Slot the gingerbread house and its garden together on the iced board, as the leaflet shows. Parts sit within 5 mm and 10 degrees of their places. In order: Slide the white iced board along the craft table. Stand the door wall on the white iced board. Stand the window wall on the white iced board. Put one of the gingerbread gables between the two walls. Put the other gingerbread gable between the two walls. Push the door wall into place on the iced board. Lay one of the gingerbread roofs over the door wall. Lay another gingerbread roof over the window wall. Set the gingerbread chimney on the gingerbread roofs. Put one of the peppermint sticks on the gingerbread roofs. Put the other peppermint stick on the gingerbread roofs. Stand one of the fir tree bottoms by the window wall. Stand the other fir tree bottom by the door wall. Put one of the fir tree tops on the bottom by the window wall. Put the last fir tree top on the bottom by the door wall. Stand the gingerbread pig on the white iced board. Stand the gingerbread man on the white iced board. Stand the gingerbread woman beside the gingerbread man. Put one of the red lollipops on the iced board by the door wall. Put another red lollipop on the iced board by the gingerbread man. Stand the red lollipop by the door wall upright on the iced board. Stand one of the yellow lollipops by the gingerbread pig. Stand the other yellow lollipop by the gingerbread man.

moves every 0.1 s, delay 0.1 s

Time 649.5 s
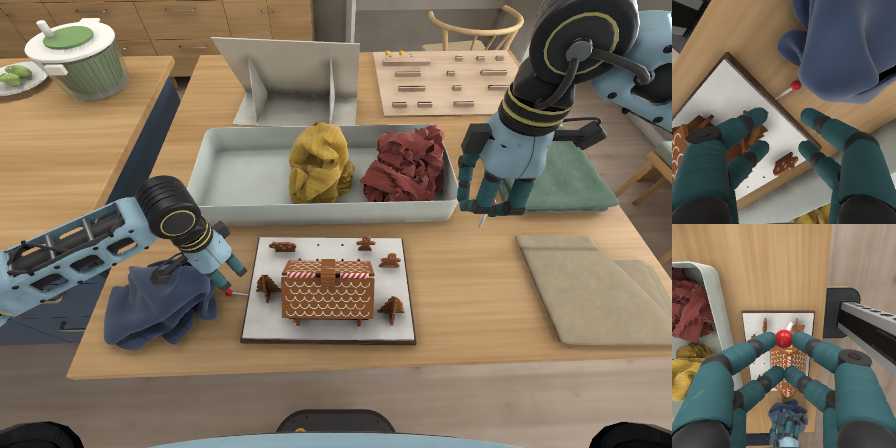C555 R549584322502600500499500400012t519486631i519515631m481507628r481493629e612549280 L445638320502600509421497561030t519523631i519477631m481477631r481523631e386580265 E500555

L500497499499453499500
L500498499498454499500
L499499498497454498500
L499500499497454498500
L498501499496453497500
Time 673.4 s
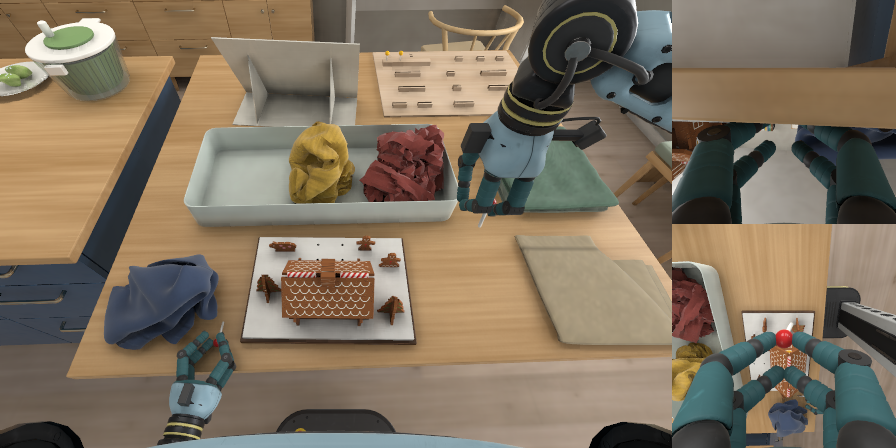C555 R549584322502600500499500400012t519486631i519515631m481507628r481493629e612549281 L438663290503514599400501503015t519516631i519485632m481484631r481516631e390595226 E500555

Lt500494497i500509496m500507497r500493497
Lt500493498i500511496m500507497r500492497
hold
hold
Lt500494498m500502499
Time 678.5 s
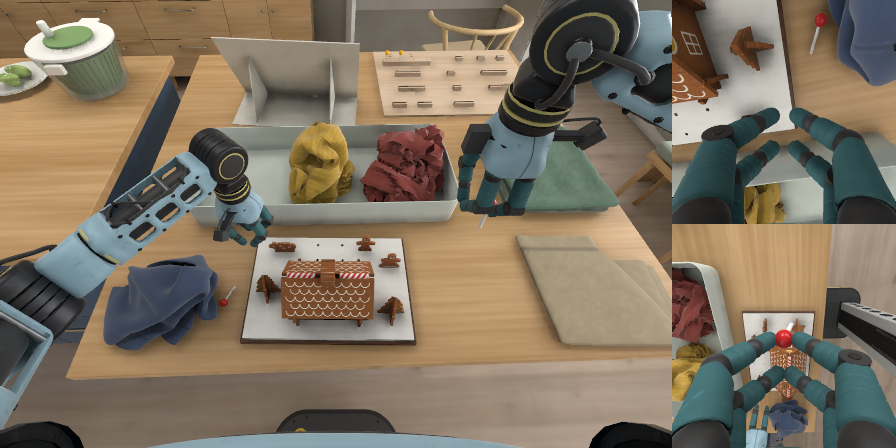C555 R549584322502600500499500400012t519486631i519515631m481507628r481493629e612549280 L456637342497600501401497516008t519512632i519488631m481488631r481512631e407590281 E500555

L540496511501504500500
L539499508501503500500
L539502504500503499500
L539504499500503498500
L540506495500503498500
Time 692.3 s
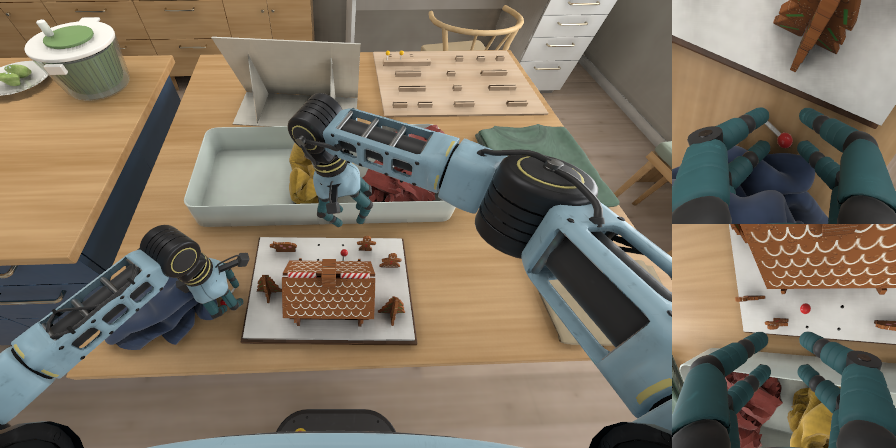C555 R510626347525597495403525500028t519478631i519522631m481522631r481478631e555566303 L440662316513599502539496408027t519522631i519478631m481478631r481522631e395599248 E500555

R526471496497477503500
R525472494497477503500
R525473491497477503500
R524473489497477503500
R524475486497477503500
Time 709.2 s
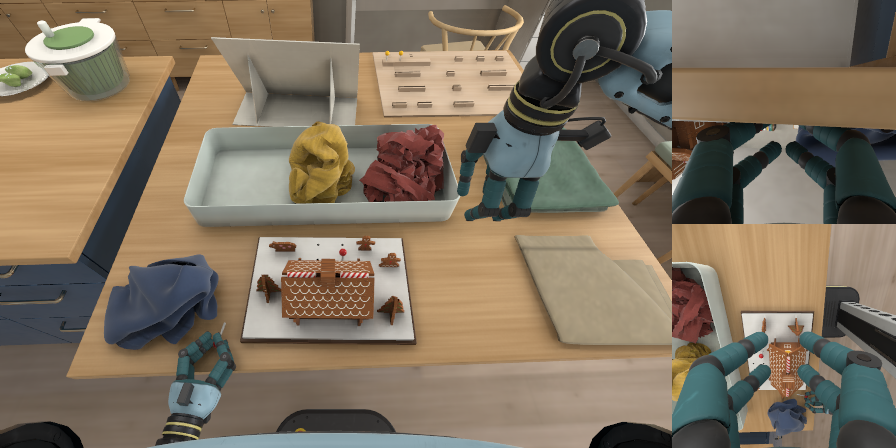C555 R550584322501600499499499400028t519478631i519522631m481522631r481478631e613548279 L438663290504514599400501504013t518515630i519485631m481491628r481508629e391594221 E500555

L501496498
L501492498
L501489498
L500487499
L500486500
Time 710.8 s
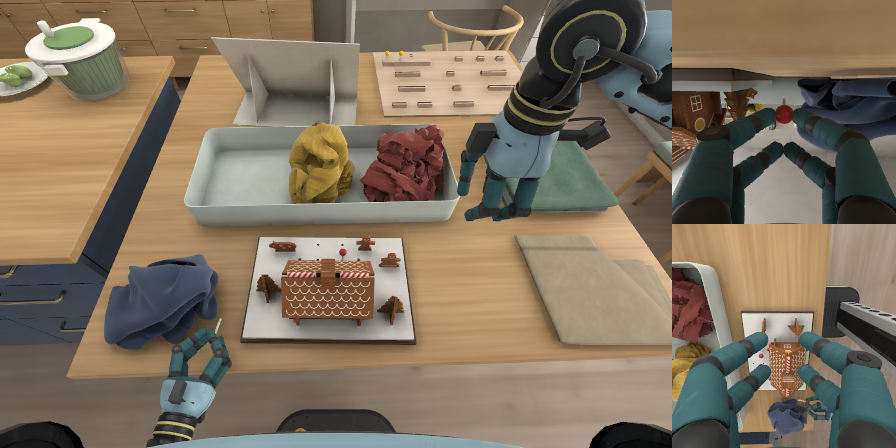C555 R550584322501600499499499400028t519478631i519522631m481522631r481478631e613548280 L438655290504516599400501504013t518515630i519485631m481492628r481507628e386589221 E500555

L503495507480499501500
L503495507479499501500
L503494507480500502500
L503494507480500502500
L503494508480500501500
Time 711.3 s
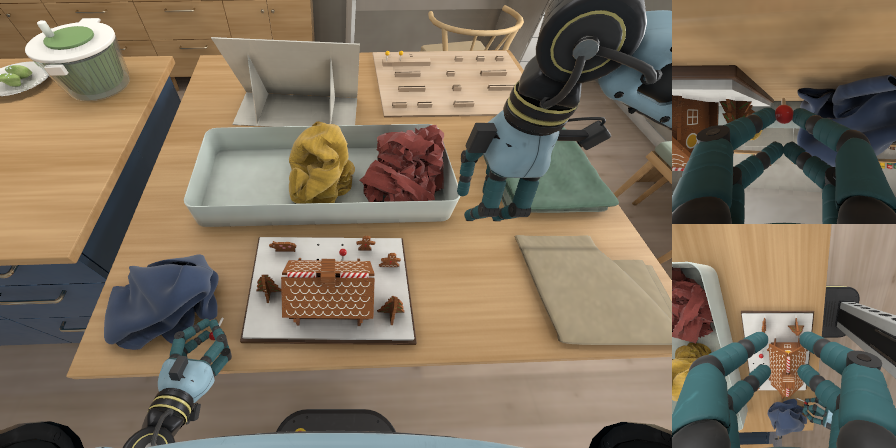C555 R550584322501600499499499400028t519478631i519522631m481522631r481478631e613548279 L438653294503544590400500503013t518515630i519485631m481492628r481507628e381581225 E500555

L504495509479500501500
L504495510479500501500
L504496511479500502500
L505496512479501502500
L505496513479501501500
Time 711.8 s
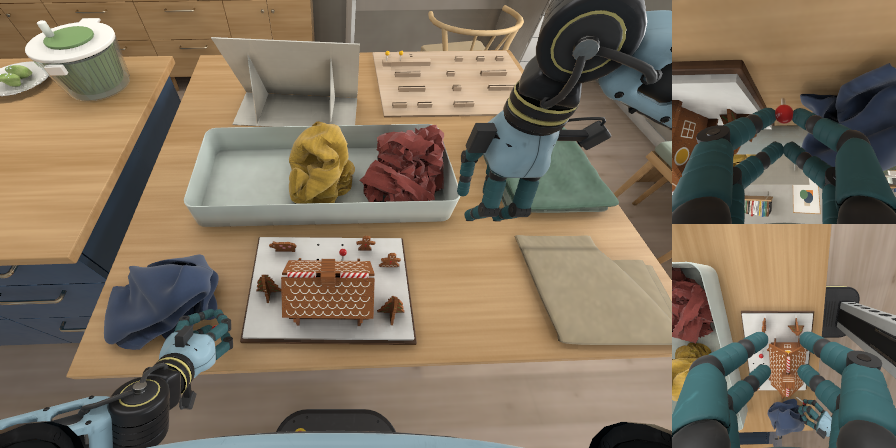C555 R550584322501600500499500400028t519478631i519522631m481522631r481478631e613548279 L440652298501568573400499503013t518515630i519485631m481492628r481507628e378577231 E500555

L505496515479501501500
L505496515479501501500
L505495515479501501500
L505495515478501501500
L506495515478501501500
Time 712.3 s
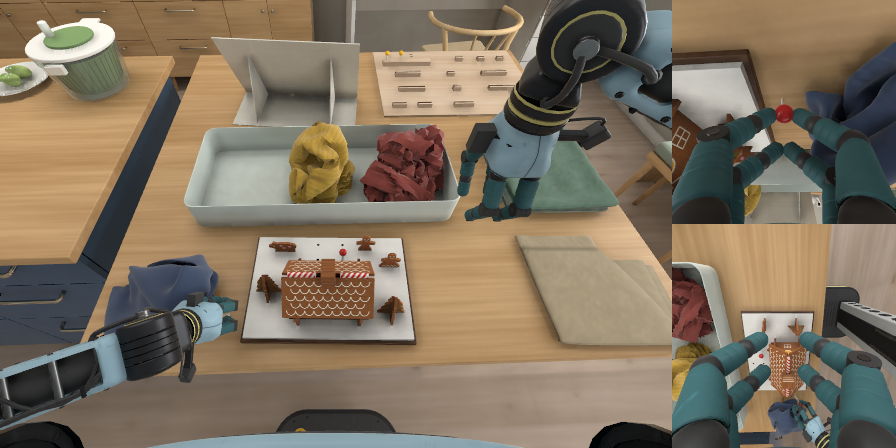C555 R550584322501600500499500400028t519478631i519522631m481522631r481478631e613548279 L441650305500587550400497504013t518515630i519485631m481492628r481507628e379580239 E500555

L506496515479501501500
L506496515479501501500
L505496515479501502500
L505496514480501502500
L504496510486501501500
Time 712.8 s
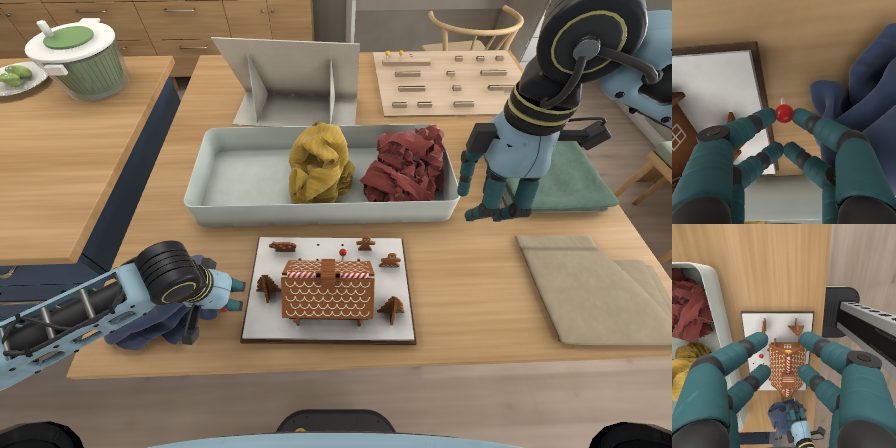C555 R550584322501600500499500400028t519478631i519522631m481522631r481478631e613548279 L443649311498598521400497506013t518515630i519486631m481492628r481507628e386589250 E500555

hold
L501499500
hold
hold
hold
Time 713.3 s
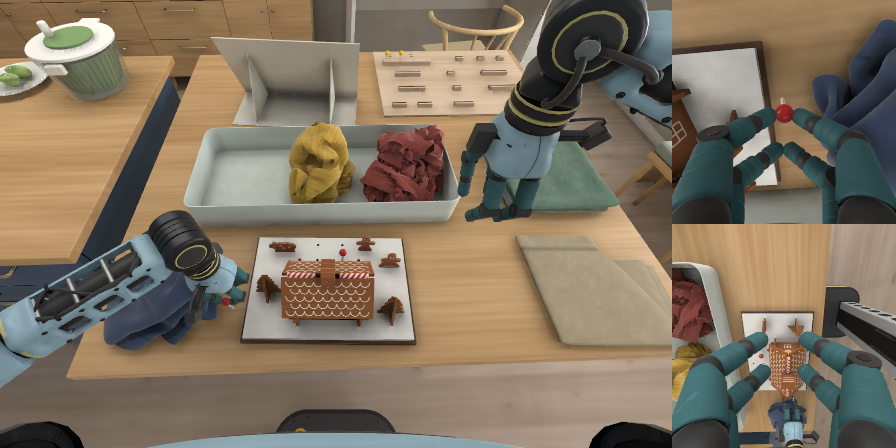C555 R550584322501600500499500400028t519478631i519522631m481522631r481478631e613548279 L444649314498600508400497508013t518515630i519486631m481492628r481507628e390592256 E500555

L501493511498501500500
L503487522496501500500
L505484532495502501500
L506484535496502501500
L505485538498502501500
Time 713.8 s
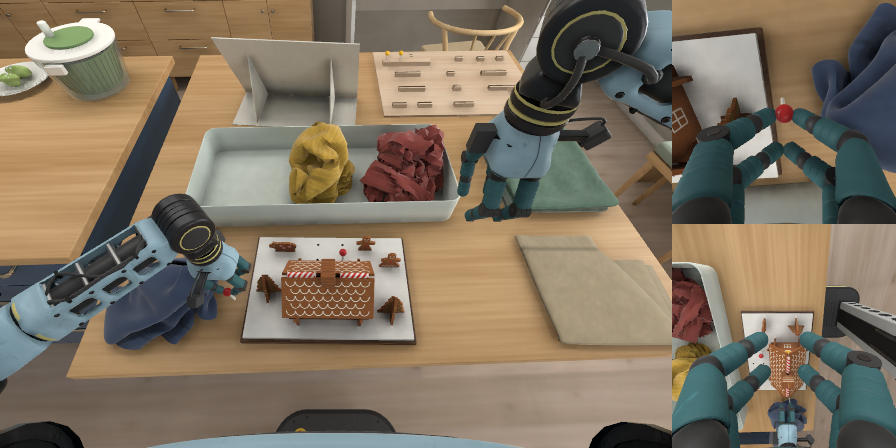C555 R550584322501600500499500400028t519478631i519522631m481522631r481478631e613548279 L445646320498600505400497509013t518515630i519486631m481492628r481507628e393593261 E500555

L505485539499502500500
L508487538499502500500
L512489535499503500500
L519490530500503500500
L524491525501503500500
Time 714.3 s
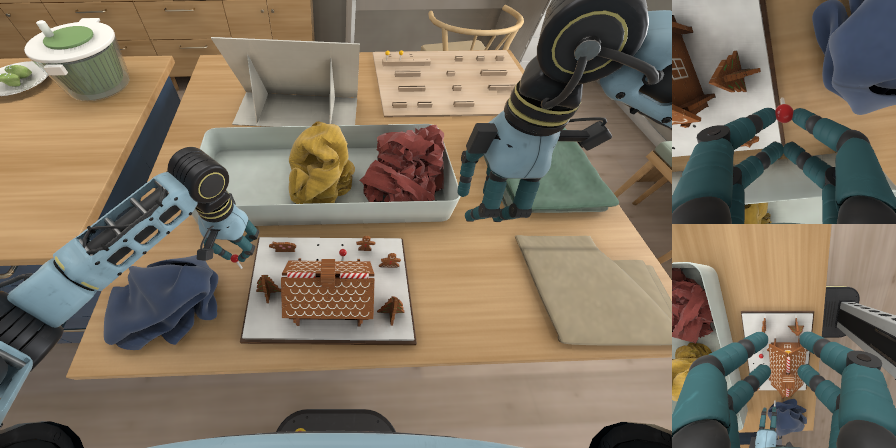C555 R550584321501600500499500400028t519478631i519522631m481522631r481478631e613548279 L448640336497600501401497512013t518515630i519486631m481492628r481507628e403593274 E500555

L530491521501503500500
L535492517501504500500
L538494514501504500500
L539496512501504500500
L540499508501504501500
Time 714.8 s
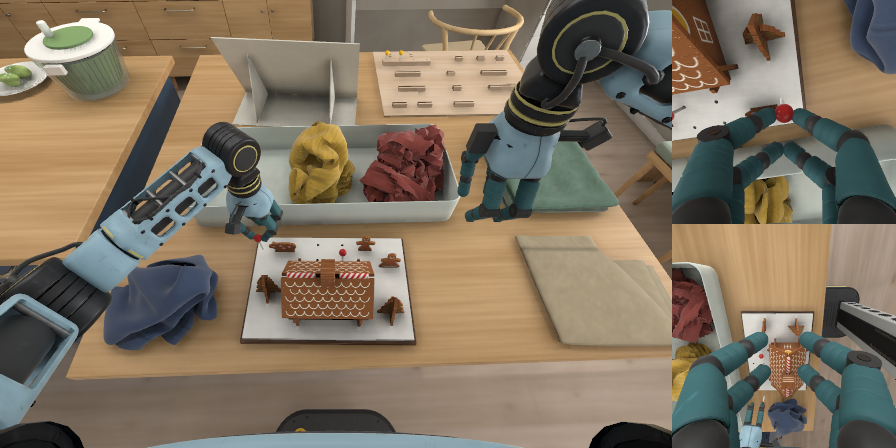C555 R550584321501600500499500400028t519478631i519522631m481522631r481478631e613548279 L461637345497600501402497517013t518515630i519486631m481492628r481507628e414592284 E500555

L540501503501503502500
L540504498502503502500
L540507493502503502500
L539509491502503502500
L536511491501503503500
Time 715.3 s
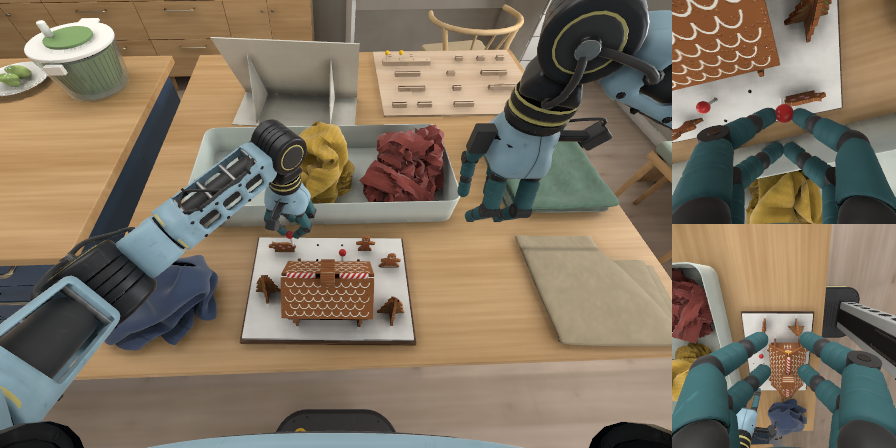C555 R550584321501600499499499400028t519478631i519522631m481522631r481478631e613548279 L478638347495600502403494522013t518515630i519486631m481492628r481507628e427591290 E500555

L527514493t500495499i500511496
L519518495
L509523497
L503524498
L500518498
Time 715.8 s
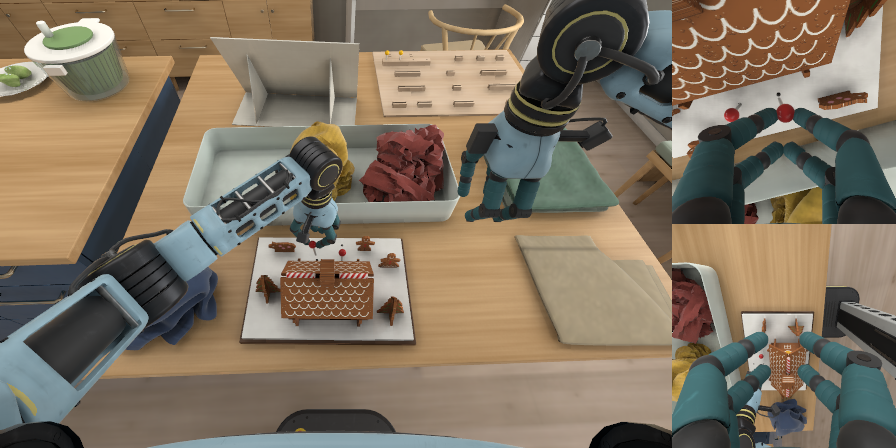C555 R550584321501600499499499400028t519478631i519522631m481522631r481478631e612548279 L489645345492600503403491525012t518516631i519487630m481492628r481507628e436593290 E500555

hold
hold
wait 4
L498499499
hold
hold
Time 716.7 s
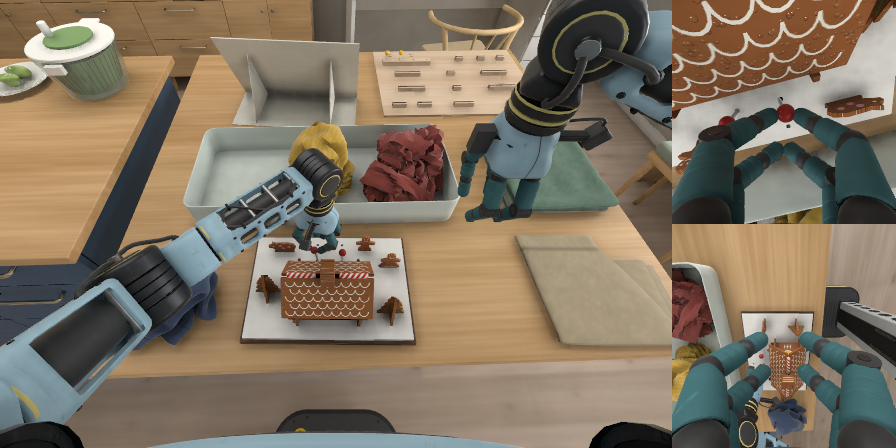C555 R550584321501600499499499400028t519478631i519522631m481522631r481478631e613548279 L489650345492600503403492525012t518516631i519487630m481492628r481507628e437594289 E500555

Lt500493498i500508497
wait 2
L500500500501501504500
L501501500502501507500
L501502500502500507500
L501502500
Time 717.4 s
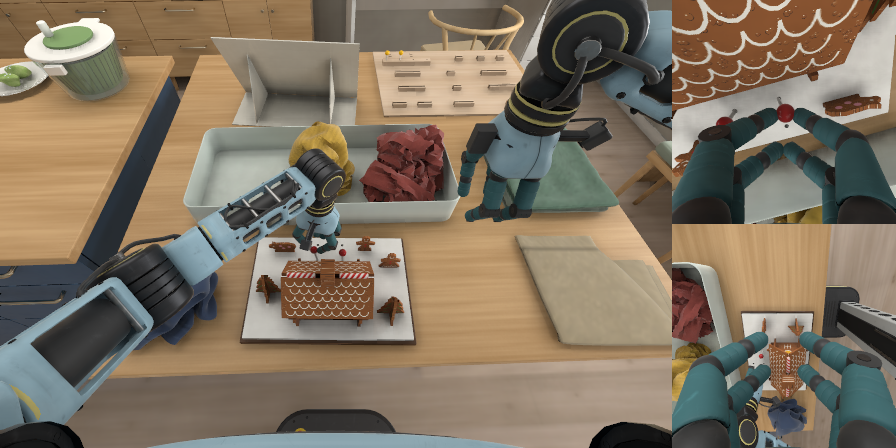C555 R550584321501600499499499400028t519478631i519522631m481522631r481478631e613548279 L489650345489599504404488525012t518515631i519487630m481492628r481507628e438593290 E500555

L499502500501500501500
L498502500
L499501499
L501501499
L501501498
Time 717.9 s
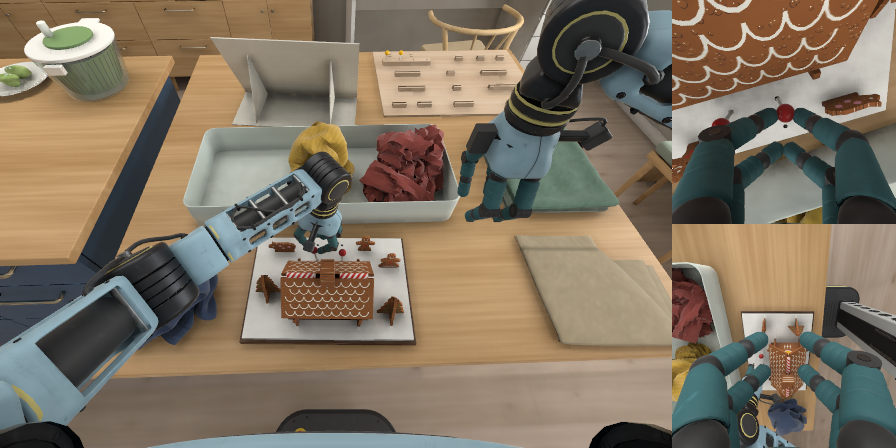C555 R550584321501600499499499400028t519478631i519522631m481522631r481478631e613548279 L489651345485599505404485525012t518515631i519487630m481492628r481507628e440593290 E500555

L500501498
L499501498
L499501499
hold
hold
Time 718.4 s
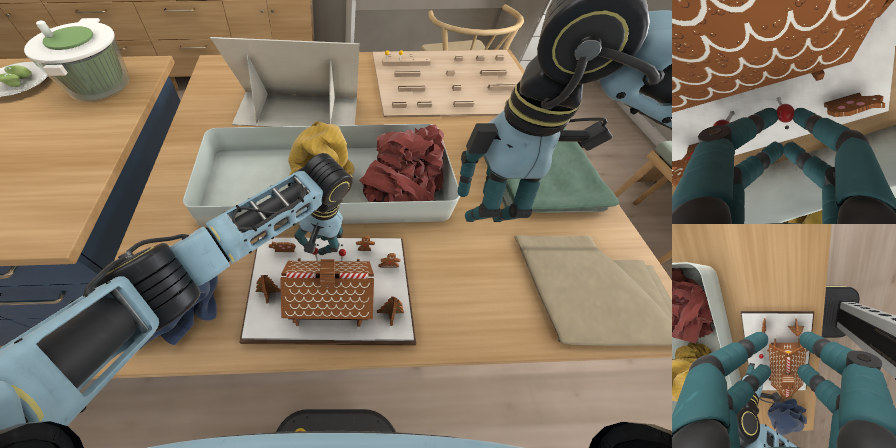C555 R550584321501600499499499400028t519478631i519522631m481522631r481478631e612548279 L490652345485599505404485525012t518515631i519487630m481492628r481507628e440593290 E500555

hold
L500501499
L500502498
L500503498
L500503498
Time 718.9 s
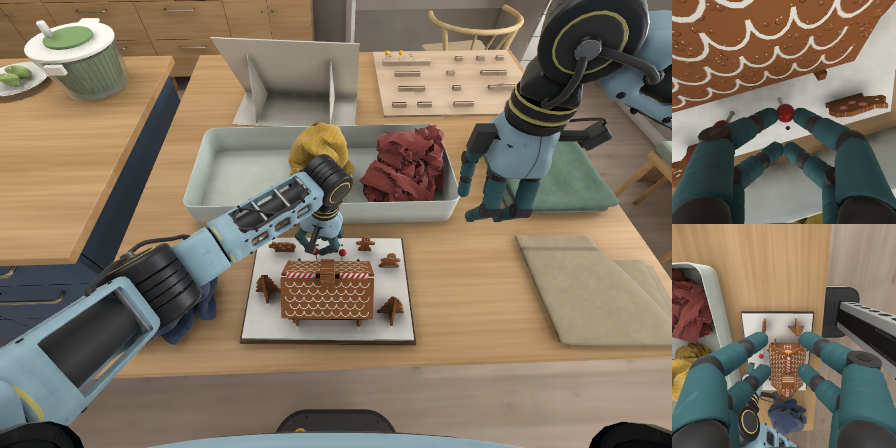C555 R550584321501600499499499400028t519478631i519522631m481522631r481478631e613548279 L490652345486599505404485525012t518515631i519487630m481492628r481507628e440593290 E500555

L499502499
hold
L499499499
hold
hold
hold
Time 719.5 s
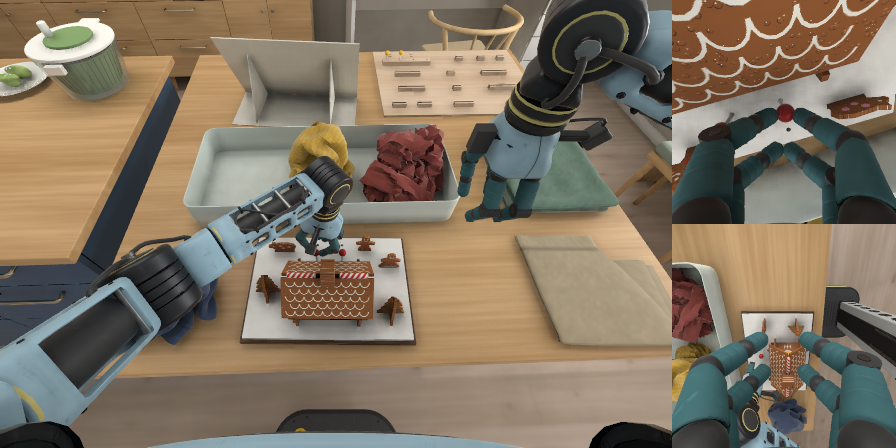C555 R550584321501600499499499400028t519478631i519522631m481522631r481478631e613548279 L490653345486599505404485525012t518515631i519487630m481492628r481507628e441594290 E500555

L500499498
hold
L500500498
hold
hold
hold
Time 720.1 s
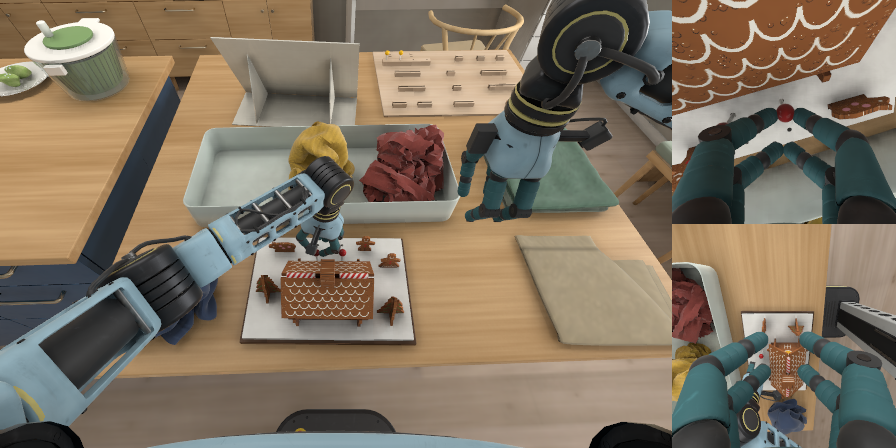C555 R550584321501600499499499400028t519478631i519522631m481522631r481478631e613548279 L490653345485599505404485525012t518515631i519487631m481492628r481507628e441594290 E500555

Lt500494498i500506498
Lt500498499i500502499m500501500r500499500
Lt500501500i500499500m500499500r500501500
Lt500504500i500497500m500496500r500503500
Lt500506500i500495500m500494500r500506500
Lt500507500i500493500m500490502r500511502
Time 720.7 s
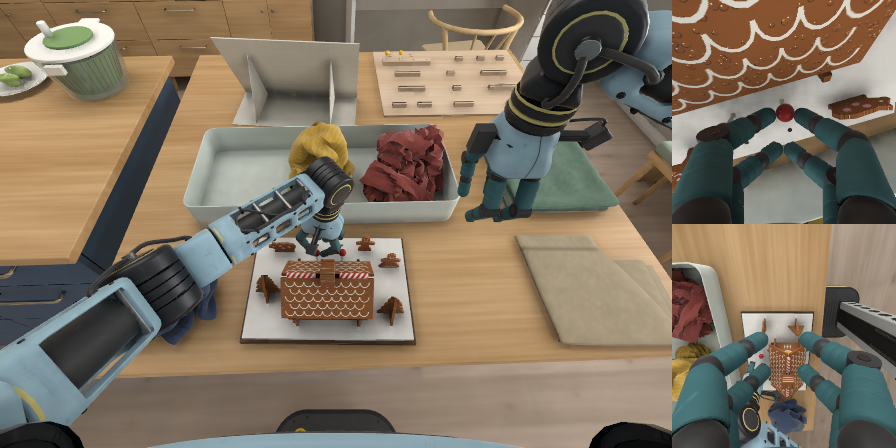C555 R550584321501600499499499400028t519478631i519522631m481522631r481478631e613548279 L490653345486599505404485525017t518518631i519484631m481491628r481508628e441594290 E500555

Lt500504500m500490502r500511502
Lm500492502r500509502
hold
Lt500499500m500497501r500503501
hold
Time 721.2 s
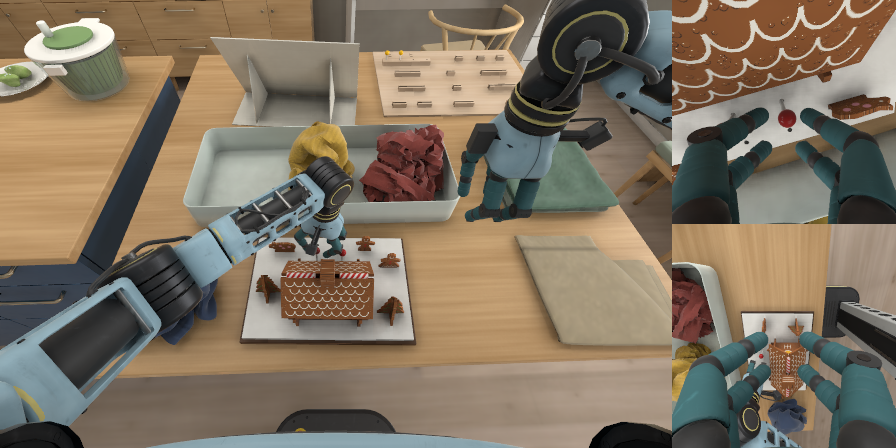C555 R550584321501600499499499400028t519478631i519522631m481522631r481478631e613548279 L490653345486599505404485525028t518523631i519478631m481480630r481520630e441594290 E500555

hold
L498500501497500497500t500501500i500499500m500498500r500502500
L497500503494499494500t500503500i500498500m500497500r500503500
L497500505491499491500
L496500505491499491500
L497500504493500493500
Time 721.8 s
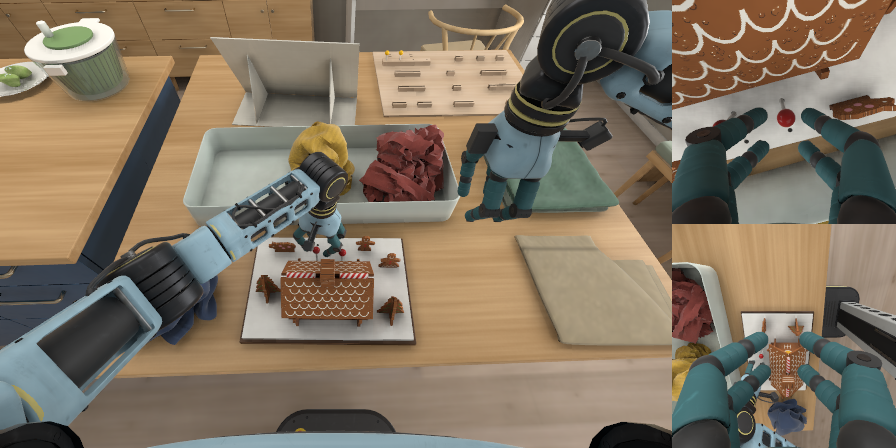C555 R550584321501600500499500400028t519478631i519522631m481522631r481478631e613548279 L490653346491600500404491525031t518524631i519477631m481477631r481523631e441593290 E500555

hold
hold
hold
hold
Lt500487500i500512500m500511500r500488500
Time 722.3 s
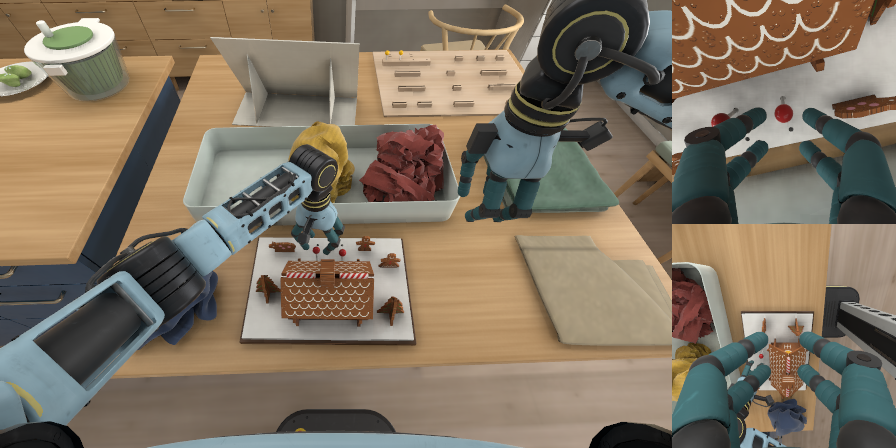C555 R550584321501600499499500400028t519478631i519522631m481522631r481478631e613548279 L490654347497600493403499525032t518525631i519476631m481476631r481524631e442592291 E500555

hold
Lt500498499i500502499m500502499r500498499
Lt500495498i500508498m500509498r500492498
Lt500493497i500511496m500510496r500490496
Lm500511497
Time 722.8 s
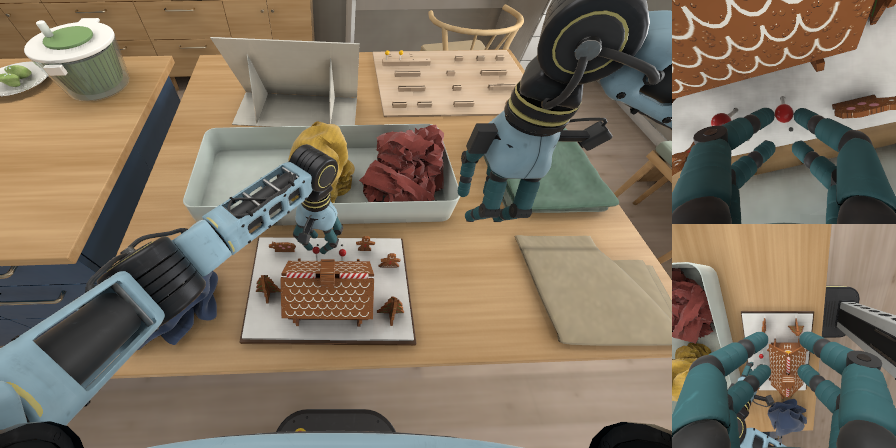C555 R550584321501600499499499400028t519478631i519522631m481522631r481478631e613548279 L490654347497600493403499525014t518515631i519485630m481485630r481514630e442592291 E500555

Lt500495499i500508498m500505499r500495499
Lr500499500
Li500508497
Lt500495498r500499500
Lm500501499
Li500508497
Lm500502499r500498499
Li500509497
L499499498501500500500
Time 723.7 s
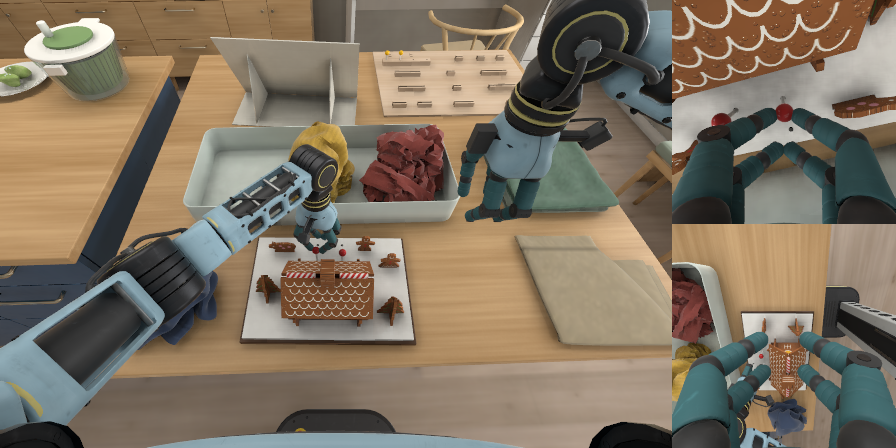C555 R550584321501600499499499400028t519478631i519522631m481522631r481478631e613548279 L490654347497600493403499525012t518514631i519486631m481493628r481507628e442592291 E500555

L499499497504500500500
L499497495507500500500
L498497495509500500500
L498496494510500500500
L499497494510500500500t500494498r500498499
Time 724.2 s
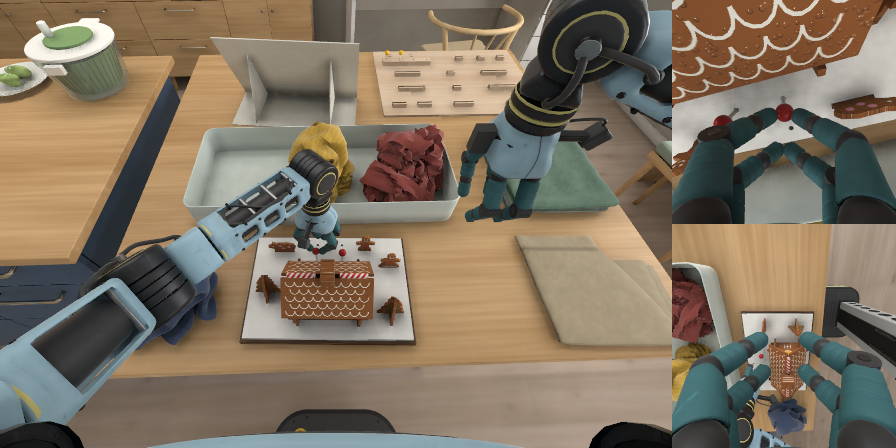C555 R550584321501600499499499400028t519478631i519522631m481522631r481478631e613548279 L489653346496600501403496525012t518514631i519486631m481493628r481507628e439594289 E500555

L500496494510500500500
L500498495
L500500497
L500502498
hold
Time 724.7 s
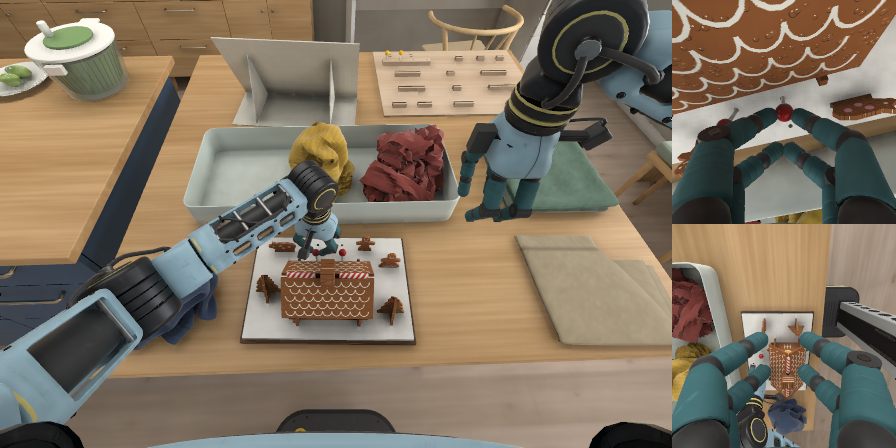C555 R550584321501600499499499400028t519478631i519522631m481522631r481478631e613548279 L490652344496599512403494525011t518514631i519486631m481493628r481507628e434597287 E500555

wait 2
Lt500497499i500505498m500501500r500499500
Lt500501500i500499500m500499500r500500501
Lt500502500i500498500m500498500r500502500
Lt500504500i500496500m500496500r500504500
Lt500507500i500493500m500491501r500510501
Lt500507500m500490502r500511502
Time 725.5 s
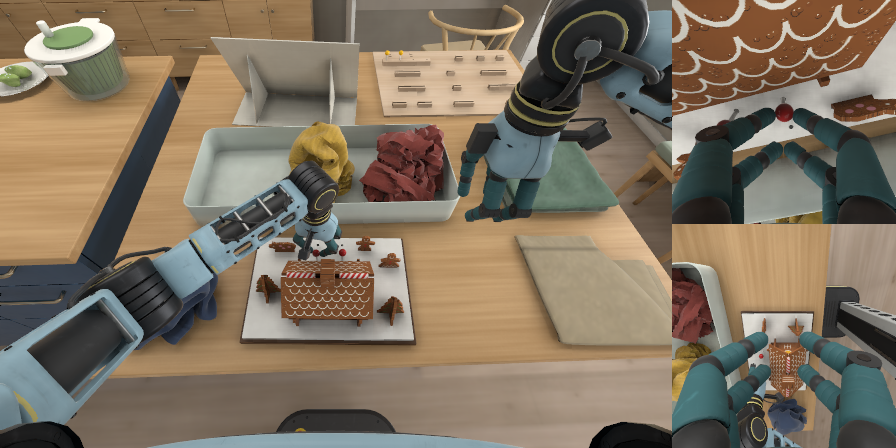C555 R550584321501600499499499400028t519478631i519522631m481522631r481478631e613548279 L490652344496599511403494525016t518516631i519484631m481491628r481508629e434597287 E500555

Lt500504500i500496500m500491502r500510502
Lm500493501r500507501
Lm500496501r500504501
Lm500497501
hold
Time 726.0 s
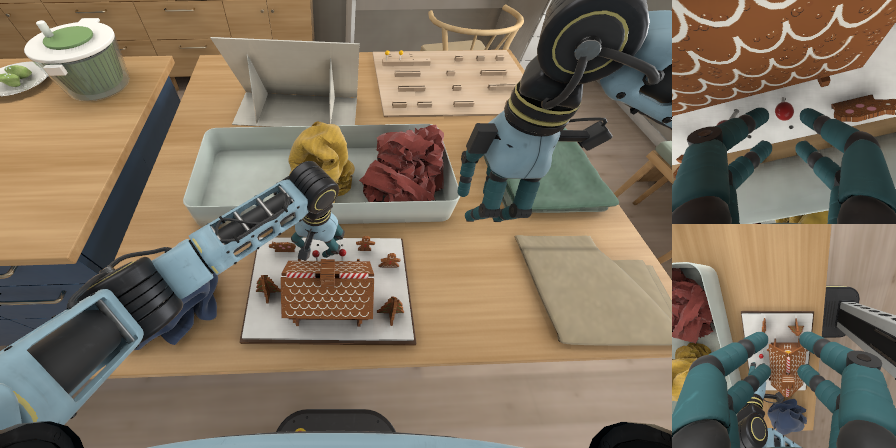C555 R550584321501600499499499400028t519478631i519522631m481522631r481478631e613548279 L490653344496599511403494525028t518522631i519478631m481479631r481521631e434597287 E500555

Lr500501500
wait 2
L499488499
L498476498
L497461497
L494452495500503500500
L484446490500513501500
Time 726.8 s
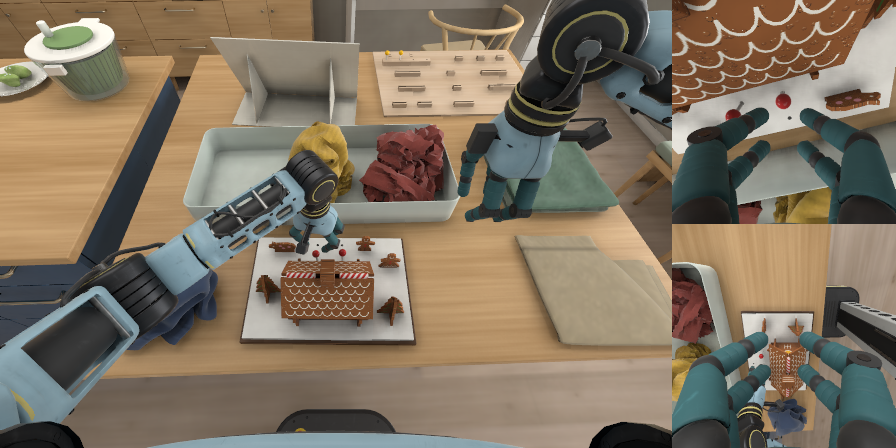C555 R550584321501600499499499400028t519478631i519522631m481522631r481478631e613548279 L489644344497599512403494525028t518522631i519478631m481478631r481522631e432596287 E500555

L473443483499524501500
L465443478498532502500e459480504
L462444476497536502500e454470506
L461445476496537502500e451458507
L461445476496537502500e451448505
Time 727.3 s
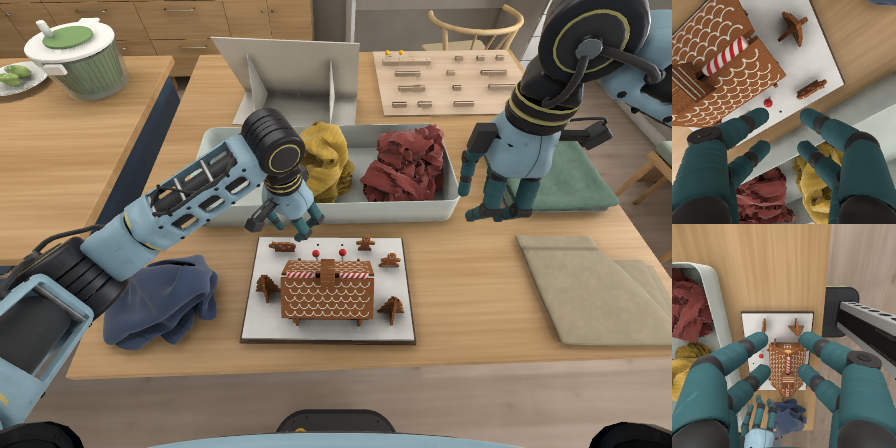C555 R550583321501600499499499400028t519478631i519522631m481522631r481478631e613548279 L478620337499599512419492558028t518522631i519478631m481478631r481522631e418588289 E500555

L461444476496537502500e452444500
L460445475496537502500e456442495
L460445474496537502500e459443489
L460446474496537502500i500499500m500499500r500501500e464448484
L461446475496537502500e468451480
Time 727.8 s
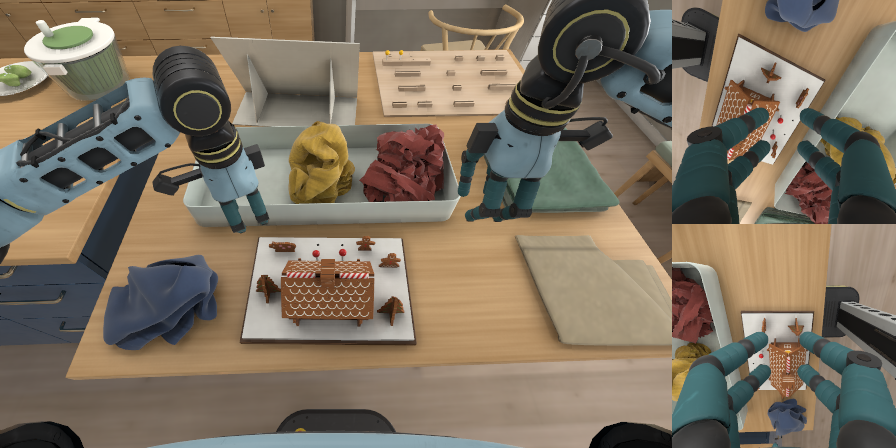C555 R550584321501600499499499400028t519478631i519522631m481522631r481478631e613548279 L462598327502600508461493592028t518522631i519478631m481478631r481522631e398566288 E500555

L464449477496535502500e473458479
L475463483497525501500e482472484
L487480490
L495493496
hold
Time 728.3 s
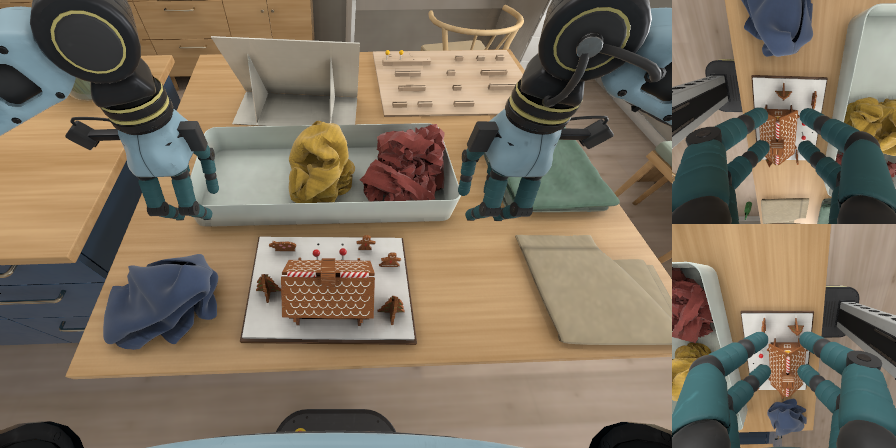C555 R550583322501600499499500400028t519478631i519522631m481522631r481478631e613548279 L451581320502600504497496600029t518522631i519477631m481477631r481523631e388551281 E500555

hold
hold
hold
hold
L501499498
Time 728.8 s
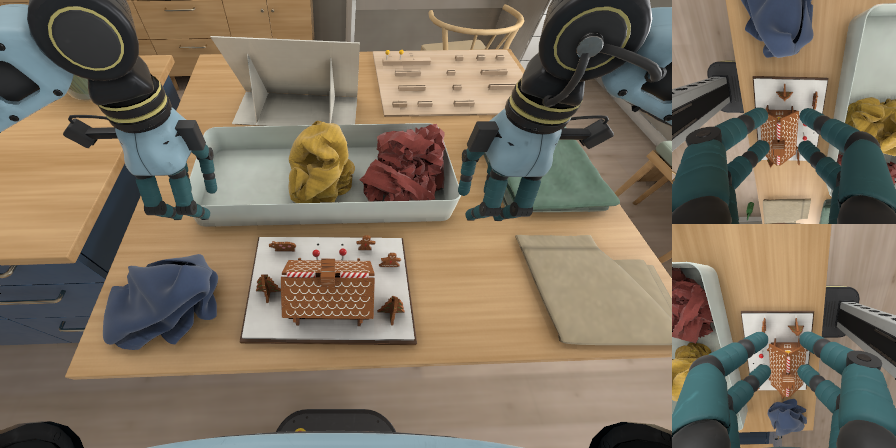C555 R550583321501600499499500400028t519478631i519522631m481522631r481478631e613548279 L451581320502600504498496600029t518522631i519477631m481477631r481523631e388550281 E500555

hold
hold
hold
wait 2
B500497501
B499493503
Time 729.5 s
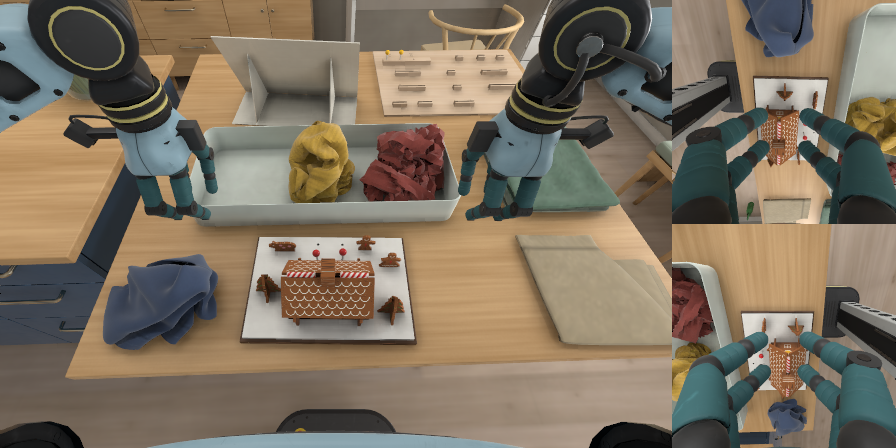C555 R550583321501600499499499400028t519478631i519522631m481522631r481478631e613548279 L451581319502600504498496600029t518522631i519477631m481477631r481523631e388550281 E500555

B499490505
R503500498500500500500 B499487506
B498483508
B498479510
B498476511
